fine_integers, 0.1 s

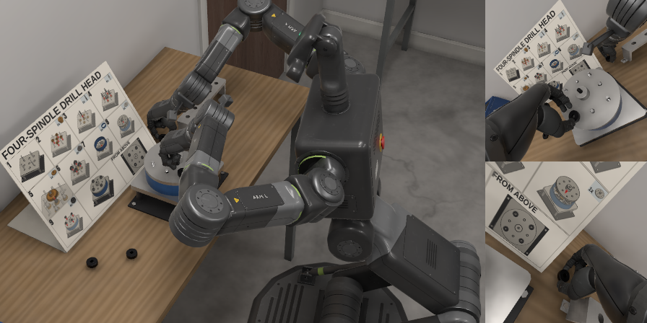R 544 -114 16, 0 1 -100, 99 -17 0, 11, tips 15 28 124, 15 64 125, 7 44 64, -10 42 56, -21 41 51. L 409 120 150, 0 0 -100, -98 19 0, 20, tips 15 -29 124, 24 -64 126, 7 -64 125, -10 -40 66, -21 -39 60. Camera -45 1357 1391, 17 -71 -68, -97 -23 0
54374,-11418,1610,-24009,-20218,-72,1141,1518,2789,12410,1533,6423,12520,678,4437,6398,-972,4191,5640,-2141,4136,5127,40895,11985,15000,-20024,24188,53,2016,1528,-2909,12448,2370,-6415,12551,667,-6435,12527,-975,-3978,6626,-2092,-3936,5970

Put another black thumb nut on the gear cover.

54370,-11414,1628,-24007,-20216,-77,0,1575,3766,12163,1669,5449,12238,678,4523,6221,-1075,4284,5567,-2115,4137,5111,40970,12580,15194,-20024,24192,48,2217,1541,-2899,12457,2362,-6463,12615,667,-6597,12528,-976,-3978,6625,-2071,-3937,5985
